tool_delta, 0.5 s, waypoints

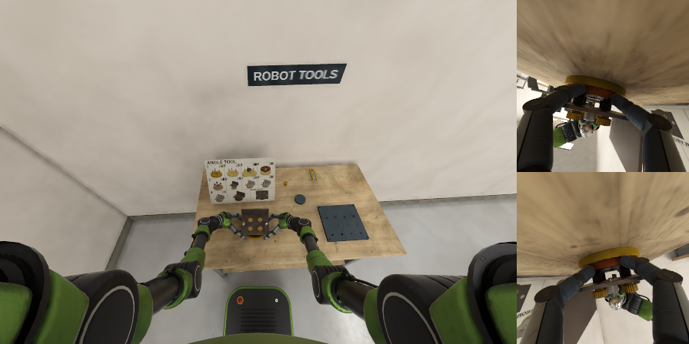R 52 990 383, -82 57 0, -9 -12 -99, 62, tips 0 -20 145, 12 33 147, -12 85 142. L -90 990 386, 82 57 -1, -7 13 99, 62, tips 0 21 145, 12 -33 147, -12 -84 141. Base. Head 0 52. Camera 1023, 0 79 62, 100 0 0

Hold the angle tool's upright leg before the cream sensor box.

R490501499501501498500t500500500i500500500m500499499 L492498501496500501499t500499500i500500500m500500500 B500500500 E500500
